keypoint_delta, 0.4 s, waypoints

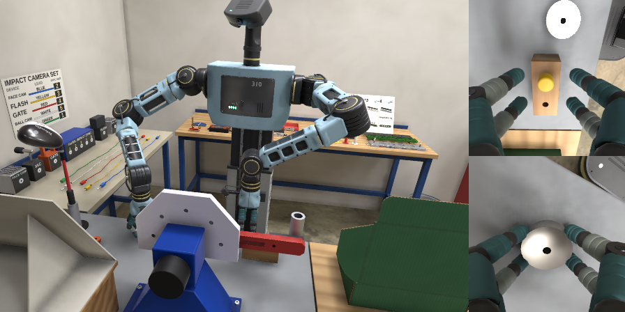R -299 694 905, 0 100 0, 95 0 30, 36, tips 19 -26 130, 19 26 130, -19 28 131, -19 -27 131. L 69 590 818, 0 100 0, 14 0 99, 47, tips 19 31 131, 19 -32 131, -19 -31 131, -19 31 131. Base. Camera 1513, 2 39 92, 100 -4 0

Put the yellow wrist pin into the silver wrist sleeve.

R507452500512498497483500491t499509498i500486497m500484496r500516496 L500536497499501496500501505t500500500i500500500m500500500r500500500 B500500500
